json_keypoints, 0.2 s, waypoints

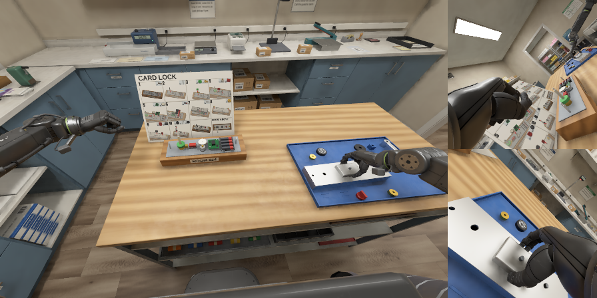R 430 -516 50, 0 0 -100, 100 6 0, 44, tips 13 12 105, 20 69 105, 5 69 105, -8 34 52, -17 33 47. L 598 319 171, 29 -62 -73, -24 69 -68, 0, tips 29 -54 85, 17 -35 54, 4 -34 54, -8 -32 49, -19 -32 46. Base. Head -5 48. Camera 132 -7 546, 66 -6 -74, -9 -100 0
{"right": {"points": [429.9, -515.8, 170.3, 397.9, -517.7, 50.3, 462.3, -514.1, 50.3], "thumb": [12.7, 11.6, 104.7], "index": [19.6, 68.7, 105.4], "middle": [5.0, 68.7, 105.3], "ring": [-8.0, 33.8, 51.5], "little": [-17.0, 32.7, 46.5]}, "left": {"points": [562.5, 393.6, 258.4, 595.1, 326.4, 163.9, 599.9, 312.6, 177.6], "thumb": [29.4, -54.5, 85.5], "index": [16.9, -34.7, 53.6], "middle": [4.4, -34.0, 53.7], "ring": [-8.2, -31.8, 49.2], "little": [-18.7, -31.7, 46.0]}, "base": [0.0, 0.0, 0.000], "head": [-0.086, 0.838]}

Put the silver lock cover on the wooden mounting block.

{"right": {"points": [429.9, -516.2, 171.8, 405.4, -517.7, 51.8, 454.9, -515.0, 51.9], "thumb": [14.7, 35.7, 98.7], "index": [18.8, 55.3, 103.5], "middle": [4.6, 55.3, 102.4], "ring": [-8.0, 34.3, 48.1], "little": [-17.1, 32.7, 44.6]}, "left": {"points": [562.3, 393.6, 258.5, 594.8, 326.3, 164.1, 599.7, 312.5, 177.7], "thumb": [29.0, -55.2, 85.4], "index": [16.9, -34.7, 53.4], "middle": [4.4, -34.0, 53.6], "ring": [-8.4, -32.0, 49.7], "little": [-18.3, -31.2, 45.9]}, "base": [0.0, 0.1, 0.000]}
